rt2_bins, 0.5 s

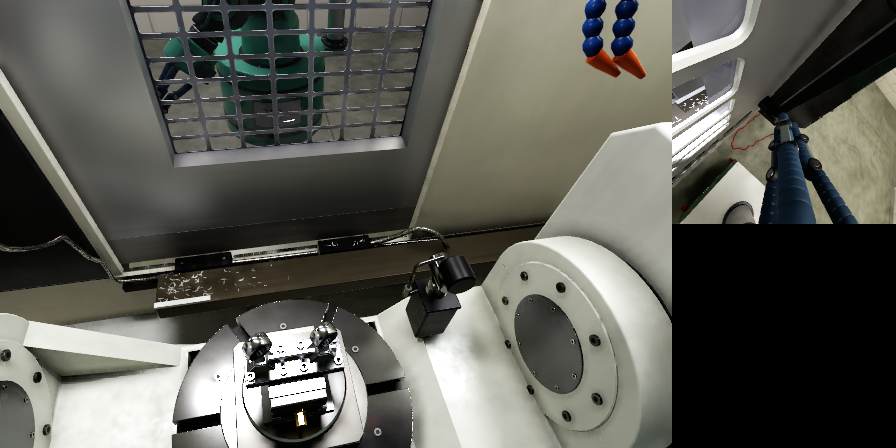R 375 -312 385, 24 -69 -68, 0 -71 71, 12. Camera 1226 -85 957, -62 18 -77, 20 98 6

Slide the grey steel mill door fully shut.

0 104 149 156 127 127 128 136
